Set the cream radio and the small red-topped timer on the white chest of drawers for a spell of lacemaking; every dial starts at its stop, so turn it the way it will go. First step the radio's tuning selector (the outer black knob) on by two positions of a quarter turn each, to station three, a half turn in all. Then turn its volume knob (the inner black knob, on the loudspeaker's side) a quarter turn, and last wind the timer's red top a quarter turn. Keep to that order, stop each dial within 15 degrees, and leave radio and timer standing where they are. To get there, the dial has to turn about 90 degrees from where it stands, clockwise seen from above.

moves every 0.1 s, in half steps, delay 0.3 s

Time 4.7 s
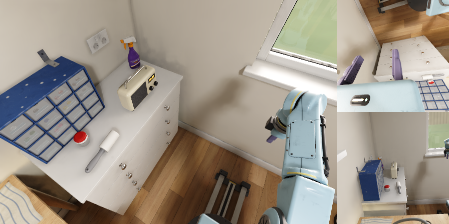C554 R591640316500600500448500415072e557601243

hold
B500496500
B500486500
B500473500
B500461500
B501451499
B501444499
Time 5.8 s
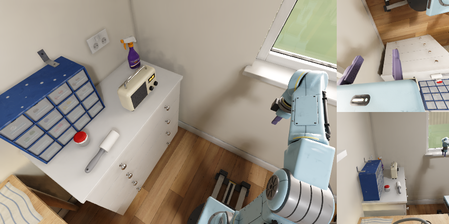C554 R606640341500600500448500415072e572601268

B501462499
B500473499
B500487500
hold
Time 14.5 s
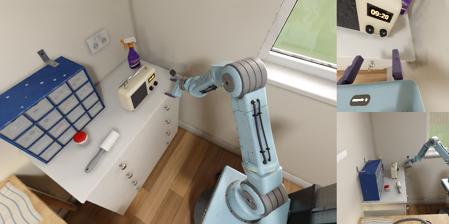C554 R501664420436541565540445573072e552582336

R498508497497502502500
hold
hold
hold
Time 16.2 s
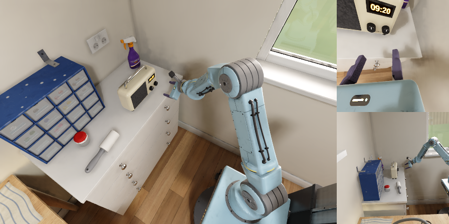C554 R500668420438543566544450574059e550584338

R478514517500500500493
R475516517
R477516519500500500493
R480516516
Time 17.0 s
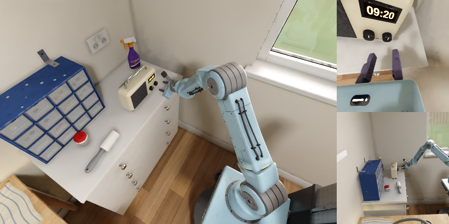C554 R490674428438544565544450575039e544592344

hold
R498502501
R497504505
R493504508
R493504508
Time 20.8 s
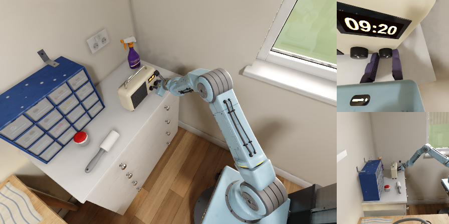C554 R480680437438543566544450574032e539603350

hold
R499500498500500500492
hold
hold
hold
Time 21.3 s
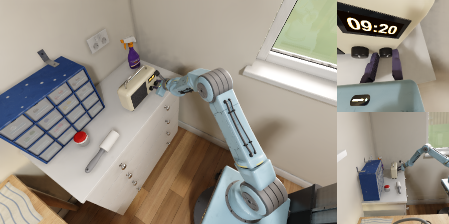C554 R481680437438543566545450574028e539602350

R500500500500500500495
hold
hold
hold
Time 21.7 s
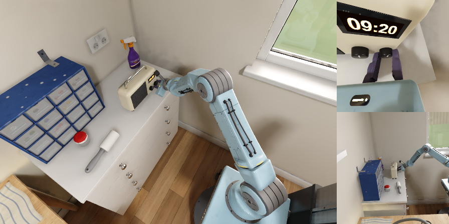C554 R481680437438543566545450574027e538602350

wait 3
R498500501497500500500
R499500498494500502500
R499500498495500504500
R499500498495500504500
R499500498495500504500
R499500498494500505500
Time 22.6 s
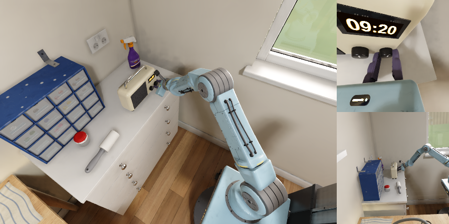C554 R481680437438544565545452575027e540602350

R499500498492500506500
R499500498489500506500
R499502498488500507500
R499500498486500508500
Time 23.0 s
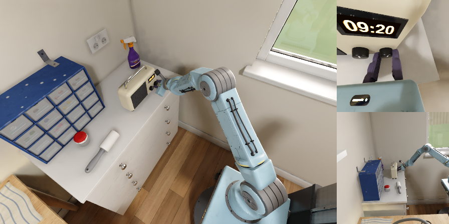C554 R481680437437545563546457577027e543603352

R499502498485500510500
R499502498483500511500
R499502498482500512500
R499504498478498515500
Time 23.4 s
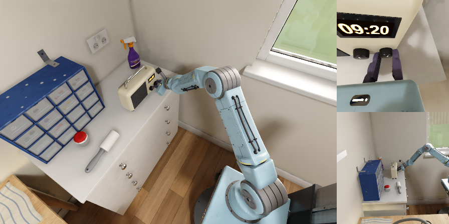C554 R481681437434548559548467581027e549604355

R497504500477498516500
R497504500478500515500e571540538
R497504500480500511500e569544535
R498500501482500512500e544534523
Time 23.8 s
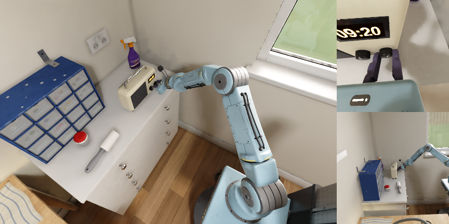C554 R481681437429550551551485585027e561608362

R498500501483500514500
R498500501482500512500
R498500501479500512500
R499502498476502514500
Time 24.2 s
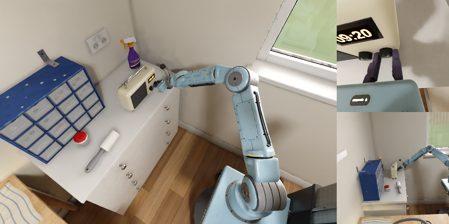C554 R480682437425550543551503586027e570615367

R500502500476502514500
R500502500474502516500
R500502500476502514500
R498502501477500516500
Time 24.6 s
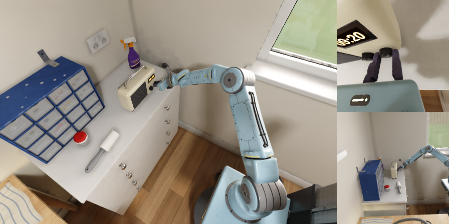C554 R480683436420549535550522584027e565614366

R498502501477500516500
R500502500476502514500
R500502500476502514500
R500502500474502516500
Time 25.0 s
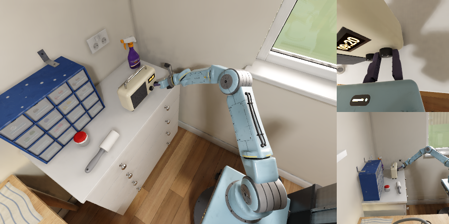C554 R480683436414545525546543578027e564617367

R500500500476502514500
R500500500476502514500
R500500500476502514500
R500500500476502514500
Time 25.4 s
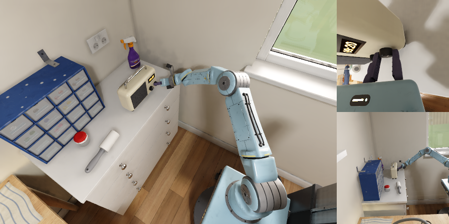C554 R480684435410539517540562568027e564621369

R498500501477502513500
R498500501482502512500
R498502501485502510500
R499502498486502508500
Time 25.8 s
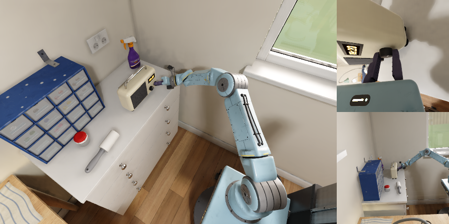C554 R480684435406532511532577555027e564625371

R500502500489502506500
R500502500492500503500
R500502500496500501500
hold
